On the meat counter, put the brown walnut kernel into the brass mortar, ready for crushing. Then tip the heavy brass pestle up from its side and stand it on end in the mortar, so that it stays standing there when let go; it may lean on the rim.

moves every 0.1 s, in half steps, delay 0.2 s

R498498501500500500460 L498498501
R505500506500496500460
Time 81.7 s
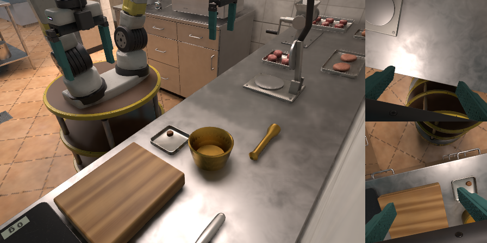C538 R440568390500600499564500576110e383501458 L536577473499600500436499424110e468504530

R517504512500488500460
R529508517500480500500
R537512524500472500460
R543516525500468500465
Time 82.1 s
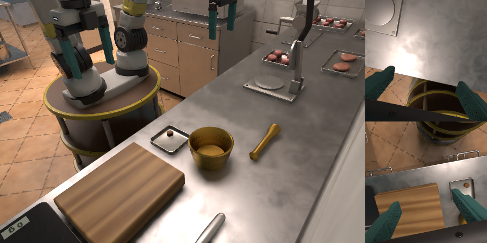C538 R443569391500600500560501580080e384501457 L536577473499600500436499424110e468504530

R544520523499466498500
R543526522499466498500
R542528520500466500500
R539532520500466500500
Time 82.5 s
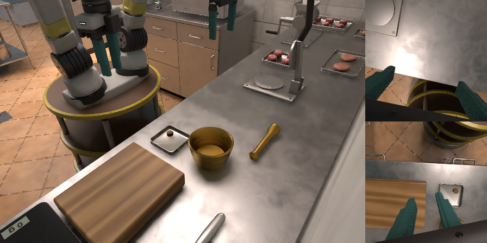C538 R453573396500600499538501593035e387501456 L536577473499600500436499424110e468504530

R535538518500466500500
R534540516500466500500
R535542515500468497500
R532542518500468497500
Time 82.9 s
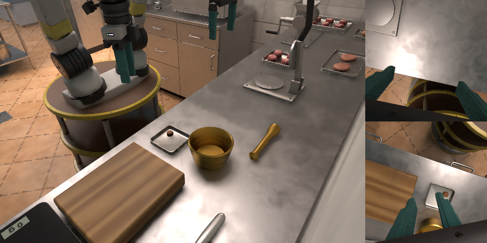C538 R462581400500600499512501599035e391502453 L536577473499600500436499424110e468504530

R529544520500466500500
R529546520500466500500
R529548517499466498500
R528550516499466498500
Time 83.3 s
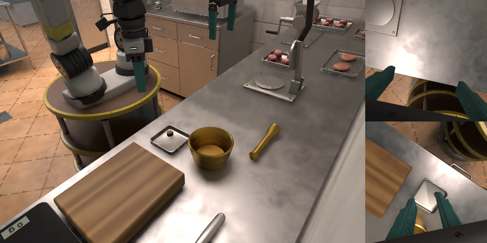C538 R470591404500600500486500599035e396503450 L536577473499600500436499424110e468504530

R525550516500468500500
R523552512500468500500
R520554512499466498500
R519554511499466498500
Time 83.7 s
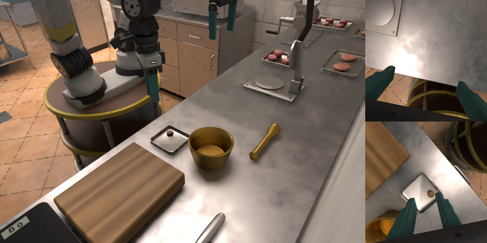C538 R476603407500600500462500592035e402505447 L536577473499600500436499424110e468504530

R519556511500468500500
R519560511502470499500
R517566512500472497500
R514568511499476498500 L497500503
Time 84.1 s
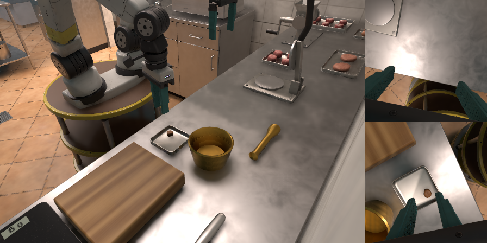C538 R481616409500600500439500580035e408508442 L536577473499600500436499424110e468504530

R513564510500480500500
R509552508500484500500
R504538505499488498500 L498498501
R501520502499494498500
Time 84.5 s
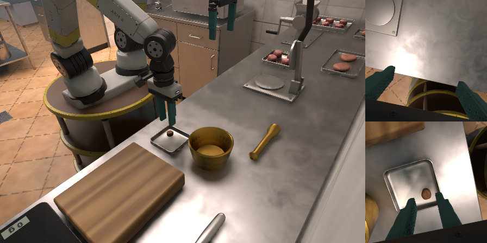C538 R485630411500600500426500568035e415512437 L536577474499600500436499424110e468504530

hold
R498500501
hold
hold
hold
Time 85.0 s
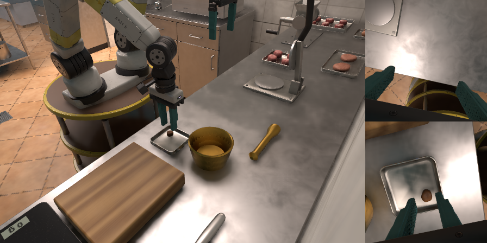C538 R485634412501600500424501565035e417514435 L536577474499600500436499424110e468504530

hold
R496498501
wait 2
R498498501
R498500501
R498506501
R497510503500498500500
R497510503
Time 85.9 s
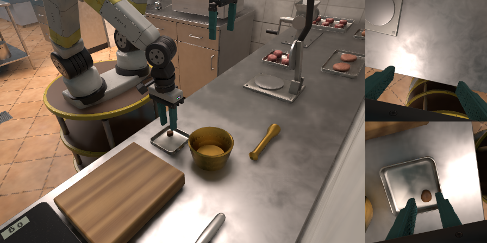C538 R485634412501600500424501565035e417514435 L536577474499600500436499424110e468504530

R498510501
R498510501
R500510503
R500510503
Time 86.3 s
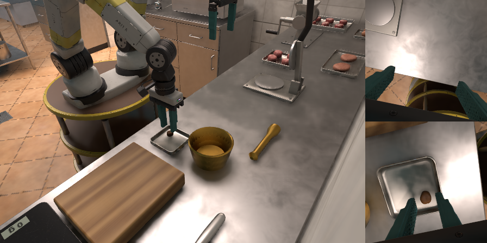C538 R485637412501600500423501564035e418515435 L536577474499600500436499424110e468504530

R500510500
R500510500
R498508501
R500508503
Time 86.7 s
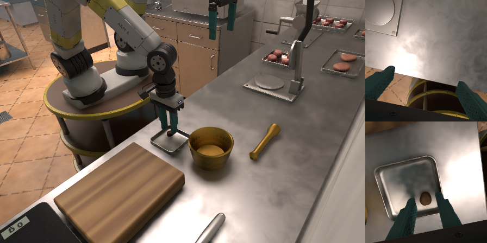C538 R485639412501600500423501564035e420516434 L536577474499600500436499424110e468504530

R500508503
R500510500
R500510500
R500510500
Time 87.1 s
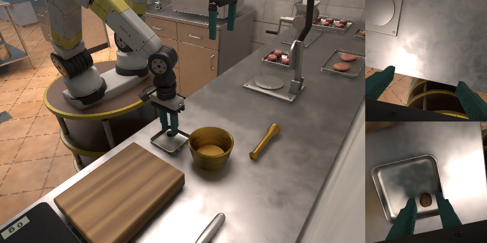C538 R485642412501600500423501564035e421517433 L536577474499600500436499424110e468504530

hold
hold
hold
R498500501500500500497
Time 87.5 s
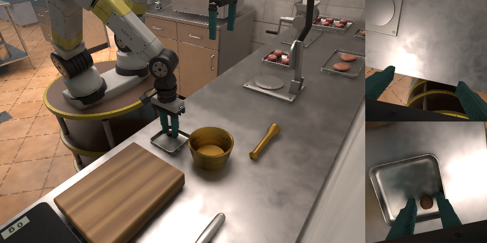C538 R486644412501600500423501564035e422517432 L536577474499600500436499424110e468504530

hold
R498498501
hold
R498498501500500500497
hold
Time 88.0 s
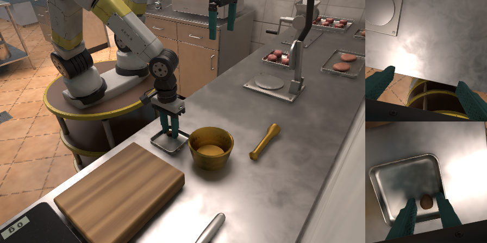C538 R486644412501600500423500564032e422518432 L536577474499600500436499424110e468504530

R498500501500500500497
hold
R498498501500500500497
hold
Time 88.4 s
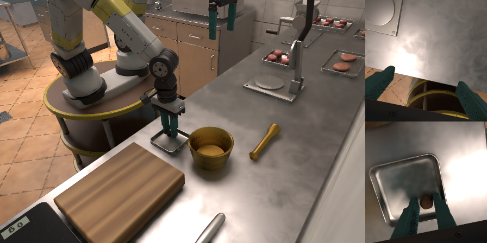C538 R486644412500600500423500564026e422518432 L536577474499600500436499424110e468504530

R498498501500500500497
hold
hold
hold
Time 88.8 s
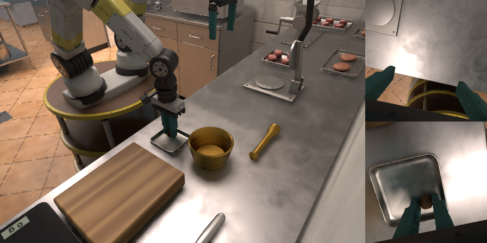C538 R486644412500600500423500564022e422518432 L536577474499600500436499424110e468504530

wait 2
R498480501
R500460500
R503446500500500497500
R506436498
R513432487
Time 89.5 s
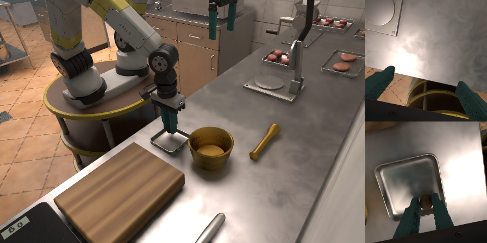C538 R486638412501600500423500564022e420516434 L536577474499600500436499424110e468504530

R523434474
R531442459
R538454451
R543472448
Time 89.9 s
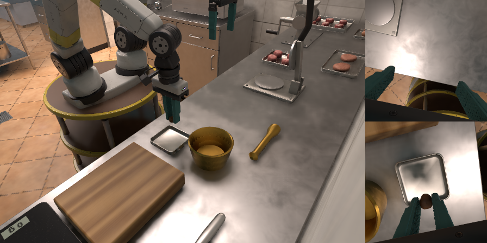C538 R490624408501600500423501564022e416513436 L536577474499600500436499424110e468504530

R544486446
R543496445
R544498444
R547498447
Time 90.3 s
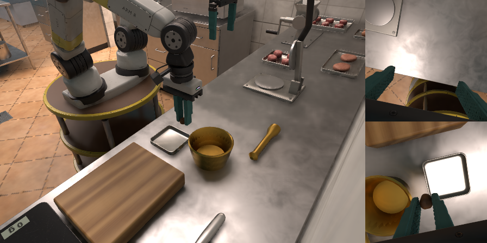C538 R500618396501600501423500564022e423519431 L536577474499600500436499424110e468504530

R548500451
R541510459
R533520468
R522520477
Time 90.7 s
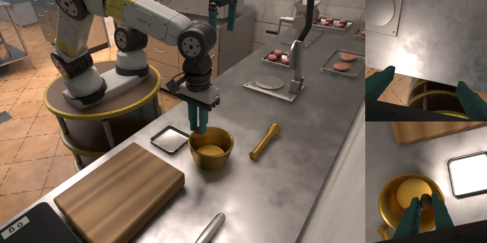C538 R510619384501600501423500564022e432529424 L536577474499600500436499424110e468504531

R513516487
R505508493
hold
R498500501
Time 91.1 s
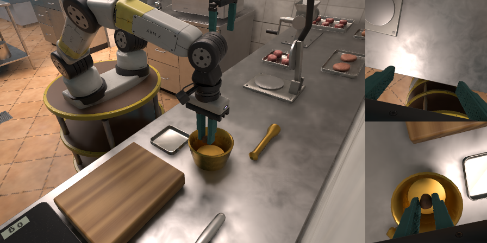C538 R515623379501600501423500564022e438536421 L536577474499600500436499424110e468504531

hold
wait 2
R497500503
R497504503
R497508500
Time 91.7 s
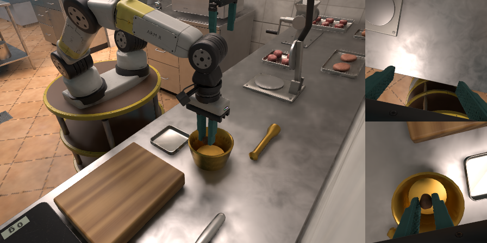C538 R515623379501600500423501564022e439537421 L536577474499600500436499424110e468504531

R497512500
R498512501
R498510501
R498510501
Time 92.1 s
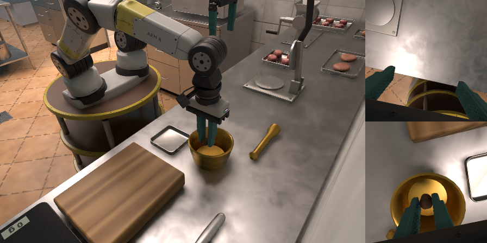C538 R515625379501600500423501564022e439537420 L536577474499600500436499424110e468504530

R497510503
R497510503
R497508500
R497510500
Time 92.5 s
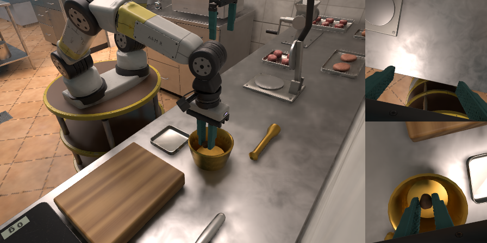C538 R515628379501600500423501564022e439538420 L536577474499600500436499424110e468504530

R498510501
R498510501
R497510503498502501500
R497510503
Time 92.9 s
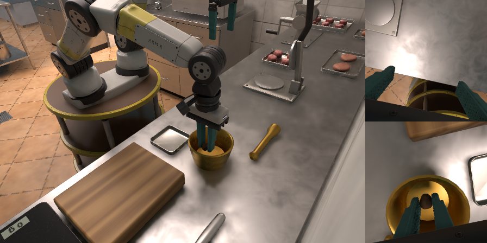C538 R515630379501600500423501564022e439538419 L536577474499600500436499424110e468504531

R500508503500500500500
R498508501
R498508501
R497510500
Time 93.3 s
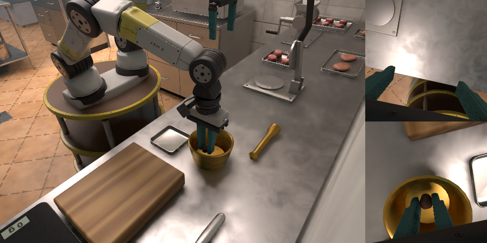C538 R515633379501600500424501565022e440539419 L536577474499600500436499424110e468504531

R499510498
R499508498
R497506500
R497508500
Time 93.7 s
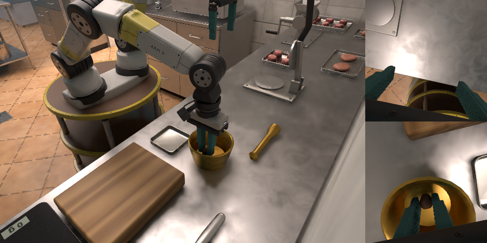C538 R515635379501600500424501565022e440540419 L536577474499600500436499424110e468504531

R498510501
R498510501
R497506503
R496504501
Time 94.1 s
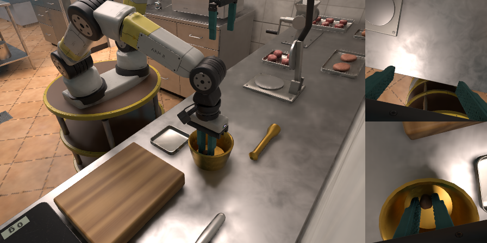C538 R515637379501600500424501565022e441541418 L536577474499600500436499424110e468504531

R496504501
R498504501
R498504501
R498504501
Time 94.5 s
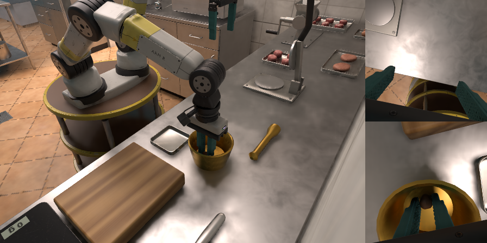C538 R515639379501600500424501565022e441541418 L536577474499600500436499424110e468504531

R498504501
R500504503
R500502503
R498502501
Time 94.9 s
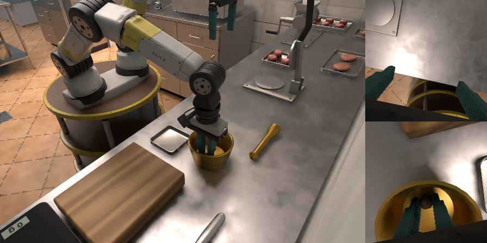C538 R515640379501600500424501565022e441542418 L536577474499600500436499424110e468504531

R499504498
hold
R498500501
R498498501
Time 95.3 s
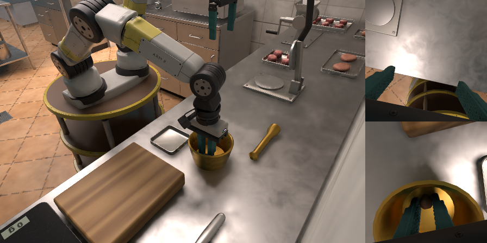C538 R515641379501600500424501565022e442542418 L536577474499600500436499424110e468504531

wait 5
R497498503500500500509
hold
R498498501
hold
hold
hold
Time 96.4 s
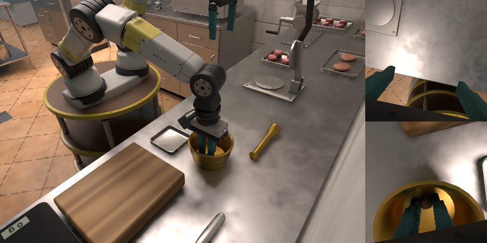C538 R515641379501600500424501565029e442542418 L536577474499600500436499424110e468504531

R498488501
R498468501
R497444500
R496424498
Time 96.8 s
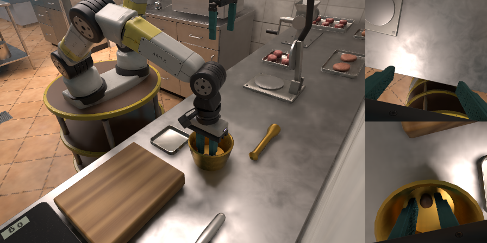C538 R515640379501600500424501565031e441542418 L536577474499600500436499424110e468504531

R490416498
R480418498
R462424492
R442430485
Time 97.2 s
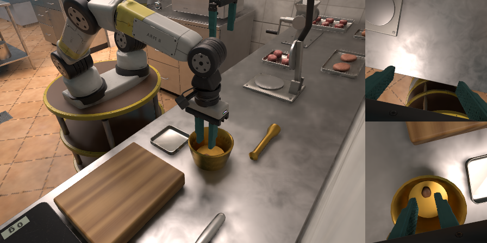C538 R514623378501600500424501565031e439537420 L536577474499600500436499424110e468504531

R429440482
R428448484
R427456482
R424462482
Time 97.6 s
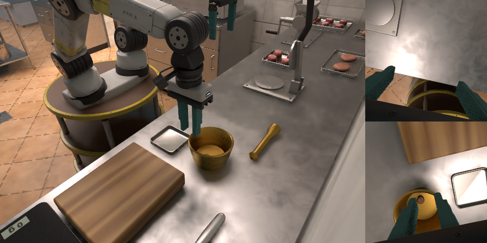C538 R501609375501600500424501565031e429528422 L536577474499600500436499424110e468504530

R419466483
R414470482
R412474483
R409478486
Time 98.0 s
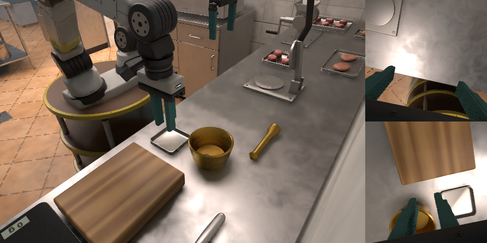C538 R484601371501600500424501564031e416520424 L536577474499600500436499424110e468504530

R412482489
R418486491
R433488493
R448492493
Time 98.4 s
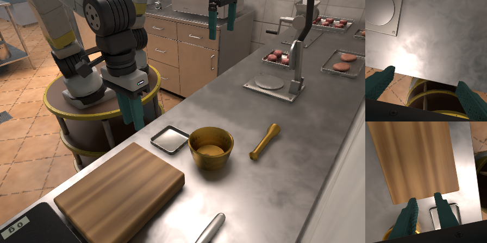C538 R465597367501600500424501565031e404514429 L536577474499600500436499424110e468504530

R466498496
R484498500
R496498501
hold
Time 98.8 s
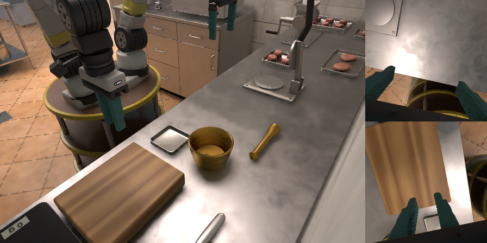C538 R456596366501600500424501564031e398511432 L536577473499600500436499424110e468504530

hold
L503500485499492498460
L508502465499484498460
L515506442497478500460
L521508427496470498500
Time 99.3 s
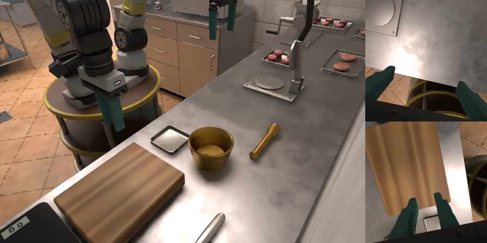C538 R455595366501600500424501565031e398511432 L536577472500600499437499422110e469504530

L524512422495466497460
L525516426495468497460
L523520430496468495500
L520524432497466497500
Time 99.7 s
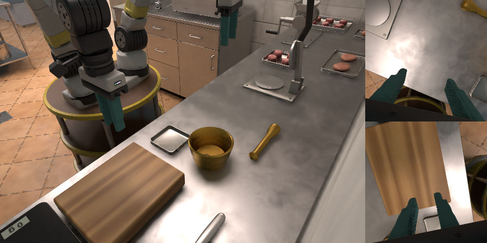C538 R456596366501600500424501565031e398511432 L541579457501600497456498410070e476509519

L516528433496468498500
L517530435495468497500
L518532439495466497500
L519534441495468497500
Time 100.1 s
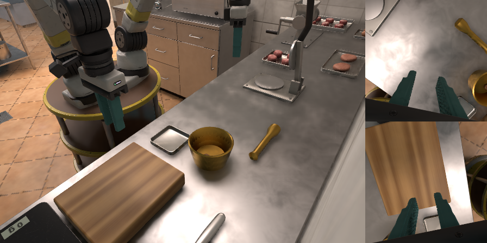C538 R455596366501600500424501565031e398511432 L545585441504600496479497402038e481515507

L522538444496468495500
L520542445496468495500
L520544448495466497500
L518544449495466497500
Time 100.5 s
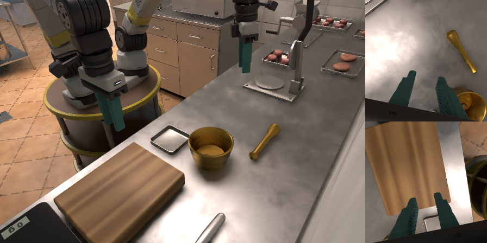C538 R455596366501600500424501565031e398511432 L550592427507600495505494400038e485523496

L518544452495468497500
L518544455495468497500
L517544458495468497500
L517546461496468495500
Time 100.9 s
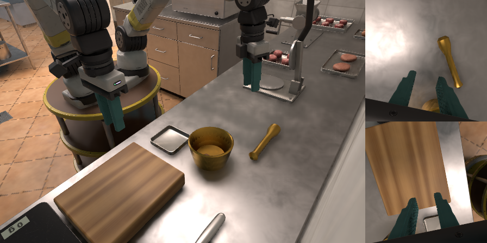C538 R455596366501600500424501565031e398511432 L554603415511599494530491405038e488532485

L520546464497468497500
L520548464496468498500
L519556467495468497500
L516562469495472497500
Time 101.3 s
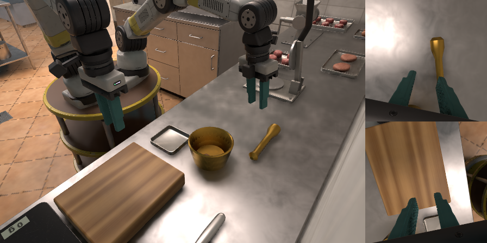C538 R455596366501600500424501565031e398511432 L559613406514599495552488416038e491544475

L511562476496476498500
L507558484497480497500
L505544491497484497500
L504528492499490498500
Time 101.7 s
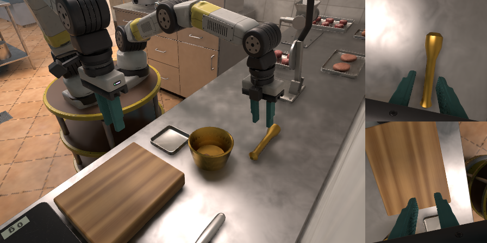C538 R455596366501600500424501565031e398511432 L562625399516599495568486428038e493557468

L502512499
L500504503499498498500
hold
hold
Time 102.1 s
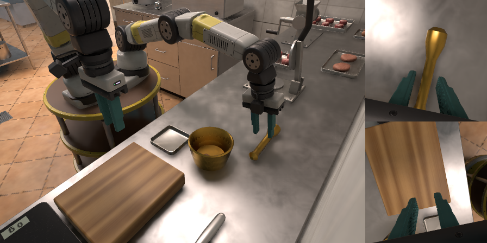C538 R455596366501600500424501565031e398511432 L563634396518598497575484436038e494564465

hold
hold
L497498505
L496498508
hold
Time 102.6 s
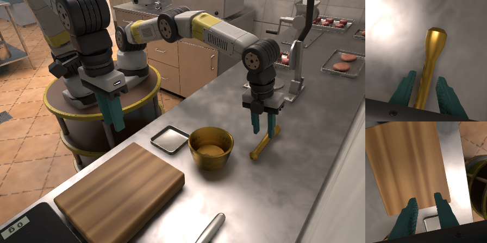C538 R455596366501600500424501565031e398511432 L564634396518598496575483436038e494562465

hold
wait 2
L500504503
L501508502
L503508500
